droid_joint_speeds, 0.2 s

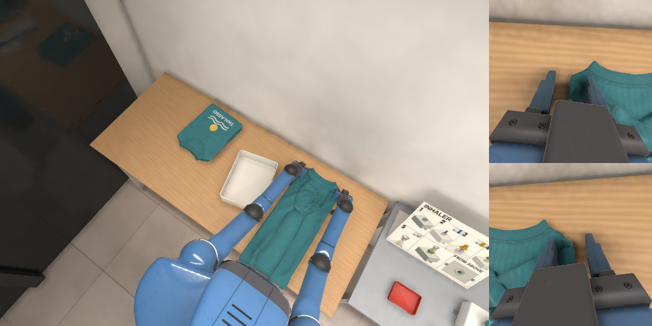R joints -4 47 47 7 -56 -7, 826 -137 821, 61 15 -77, 18 -98 -5, 46. L joints -6 53 36 7 -50 -7, 842 115 821, 61 -16 -77, -20 -98 4, 46. Torso joints 561. Base. Camera 77 12 2388, 34 24 -91, 56 -83 0

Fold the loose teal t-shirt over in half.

[-0.06, 0.01, -0.03, -0.08, 0.02, 0.06, 0.94, -0.04, 0.02, -0.06, -0.02, 0.05, 0.04, 0.93, 0.000, 0.000, 0.000, 0.00]
